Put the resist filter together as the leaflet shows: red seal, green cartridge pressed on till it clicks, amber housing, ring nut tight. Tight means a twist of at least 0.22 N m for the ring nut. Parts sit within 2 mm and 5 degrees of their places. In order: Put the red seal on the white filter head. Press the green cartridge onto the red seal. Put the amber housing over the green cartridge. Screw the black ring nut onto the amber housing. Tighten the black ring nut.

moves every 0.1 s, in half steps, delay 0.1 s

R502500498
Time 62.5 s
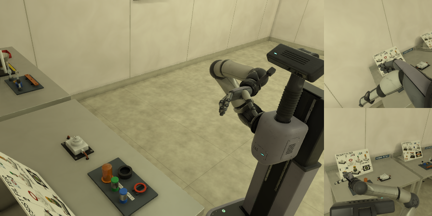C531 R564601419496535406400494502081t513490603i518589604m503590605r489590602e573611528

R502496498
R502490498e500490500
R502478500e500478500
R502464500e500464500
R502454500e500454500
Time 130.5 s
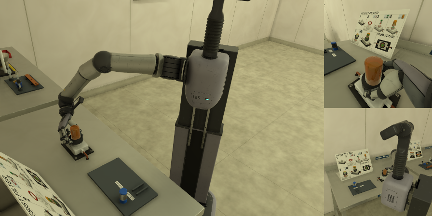C531 R413680473555571456438500422053t512504604i520569605m505570605r492534550e447592495

R514498508500620500500
R515498503502622500500
R516498501502620500500t503520499r500501499
R516498499502620500500e523464471
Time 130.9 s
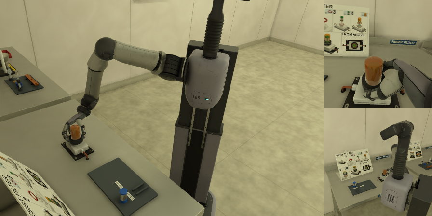C531 R413680474519571432404499473053t512504604i520569605m505569605r492535548e450583495

R516498497500618500500e524476457
R515498495500618500500
R515498493500616500500
R512498489500616500500
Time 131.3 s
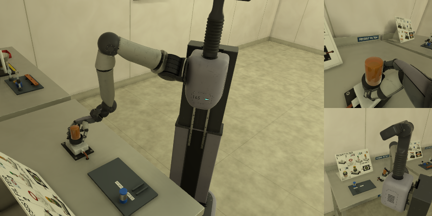C531 R414679475466571438413500548053t511504604i520570605m505570605r492536548e455577487

R512498487500616500500
R509498486500618500500t505519499r500501499
R509500484500620500500e502532467
R507500482500622500500t506520499
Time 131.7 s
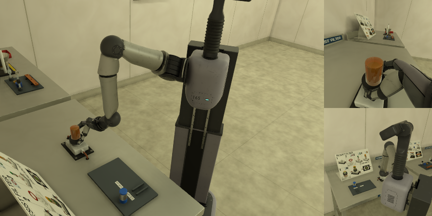C531 R415679476437571468454500589053t511504604i520570605m505570605r492536547e458578479

R504500481500622500500
R502500481500622500500
R499500484498618500500
R497500484498610500500
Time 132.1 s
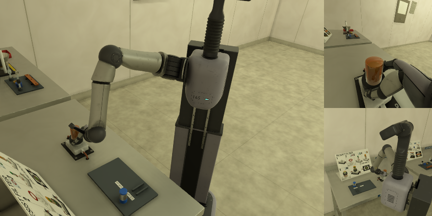C531 R417680474433571522531499595053t512505605i520571605m505571605r492537547e456590475

R496500489498592500500
R497498493498568500500
R497498496498544500500t504517498i498490499
hold
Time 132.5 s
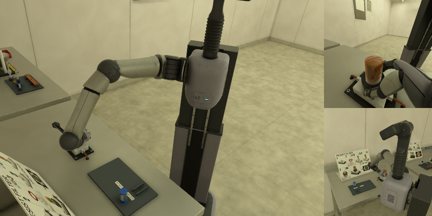C531 R417680473451571550571500570053t514506605i520571605m505571605r492537547e455600474

hold
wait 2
Rt502513500i499492500m500493499
Rt501504500i500497500m500498500
R502498500500490500500t500499500i500501500m500501500
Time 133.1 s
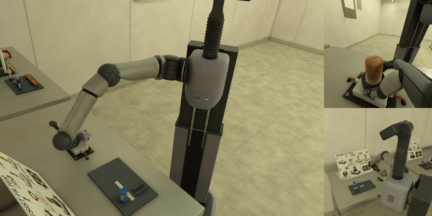C531 R417680473456572554578500563054t514505605i520571605m505571605r492537547e455603474

R502498502500476500500t500498500i500502500m500502500
R505498503500450500500t500497500i500503500m500503500
R505498507500424502500t500496500i500504500m500504500
R506498511500402502500t500495500i500507500m500507500r500499504
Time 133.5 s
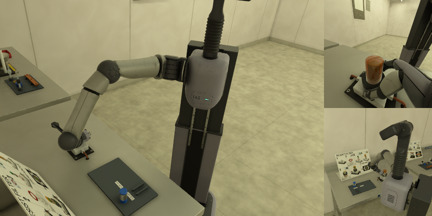C531 R417680473447571546565500576060t514503605i520575605m505574605r492537547e455599474

R507496513500390500500t499497500i500505500m500505500r500497505
R507496513500384500500i500502500r500498505
R505496513500382500500r500499504
R503498514500380500500r500500504
